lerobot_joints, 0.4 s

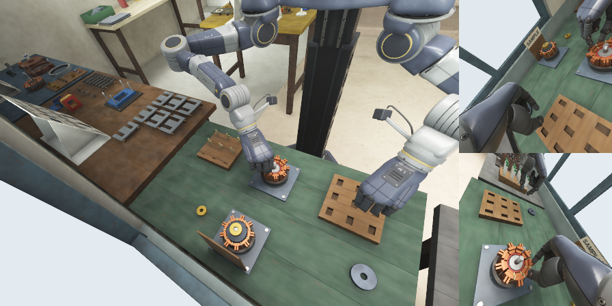R joints 40 88 -101 107 72 -40 21, 453 -18 891, 4 7 -100, 57 82 9, 4, tips 14 33 125, 15 61 125, 7 44 68, -10 42 60, -21 40 55. L joints 72 65 -72 112 67 -78 6, 462 254 932, 0 0 -100, -91 43 0, 5, tips 15 -33 124, 16 -61 125, 7 -44 74, -10 -40 66, -22 -39 60. Torso joints 522. Base. Camera 780 165 1441, -46 -45 -77, -53 83 -17
{"right_j1.pos": 39.7, "right_j2.pos": 88.3, "right_j3.pos": -100.9, "right_j4.pos": 107.4, "right_j5.pos": 71.6, "right_j6.pos": -39.7, "right_j7.pos": 20.5, "right_grip.pos": 5, "right_thumb_x.pos": 14.3, "right_thumb_y.pos": 32.8, "right_thumb_z.pos": 124.6, "right_index_x.pos": 15.4, "right_index_y.pos": 60.9, "right_index_z.pos": 125.4, "right_middle_x.pos": 6.6, "right_middle_y.pos": 43.6, "right_middle_z.pos": 68.5, "right_ring_x.pos": -9.7, "right_ring_y.pos": 41.6, "right_ring_z.pos": 60.2, "right_little_x.pos": -21.4, "right_little_y.pos": 39.6, "right_little_z.pos": 54.9, "left_j1.pos": 72.3, "left_j2.pos": 64.5, "left_j3.pos": -71.9, "left_j4.pos": 111.9, "left_j5.pos": 67.4, "left_j6.pos": -78.1, "left_j7.pos": 5.7, "left_grip.pos": 5, "left_thumb_x.pos": 15.4, "left_thumb_y.pos": -32.8, "left_thumb_z.pos": 124.1, "left_index_x.pos": 15.6, "left_index_y.pos": -61.1, "left_index_z.pos": 125.3, "left_middle_x.pos": 6.7, "left_middle_y.pos": -43.6, "left_middle_z.pos": 74.3, "left_ring_x.pos": -9.8, "left_ring_y.pos": -40.3, "left_ring_z.pos": 66.0, "left_little_x.pos": -21.5, "left_little_y.pos": -39.1, "left_little_z.pos": 59.5, "t1.pos": 522.1, "forward.pos": 0.0, "left.pos": 0.0, "turn_left.pos": 0.0}

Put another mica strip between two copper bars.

{"right_j1.pos": 39.8, "right_j2.pos": 88.5, "right_j3.pos": -100.7, "right_j4.pos": 107.7, "right_j5.pos": 71.6, "right_j6.pos": -39.9, "right_j7.pos": 20.7, "right_grip.pos": 5, "right_thumb_x.pos": 15.3, "right_thumb_y.pos": 32.6, "right_thumb_z.pos": 124.6, "right_index_x.pos": 15.3, "right_index_y.pos": 61.4, "right_index_z.pos": 125.4, "right_middle_x.pos": 6.7, "right_middle_y.pos": 43.6, "right_middle_z.pos": 71.8, "right_ring_x.pos": -9.7, "right_ring_y.pos": 40.6, "right_ring_z.pos": 64.9, "right_little_x.pos": -20.9, "right_little_y.pos": 38.5, "right_little_z.pos": 58.9, "left_j1.pos": 72.3, "left_j2.pos": 64.5, "left_j3.pos": -71.9, "left_j4.pos": 111.9, "left_j5.pos": 67.4, "left_j6.pos": -78.1, "left_j7.pos": 5.7, "left_grip.pos": 5, "left_thumb_x.pos": 15.5, "left_thumb_y.pos": -33.2, "left_thumb_z.pos": 124.1, "left_index_x.pos": 16.0, "left_index_y.pos": -60.6, "left_index_z.pos": 125.3, "left_middle_x.pos": 6.6, "left_middle_y.pos": -43.7, "left_middle_z.pos": 74.3, "left_ring_x.pos": -9.8, "left_ring_y.pos": -40.4, "left_ring_z.pos": 65.6, "left_little_x.pos": -21.4, "left_little_y.pos": -39.1, "left_little_z.pos": 59.5, "t1.pos": 522.1, "forward.pos": -0.2, "left.pos": 0.2, "turn_left.pos": 0.0}
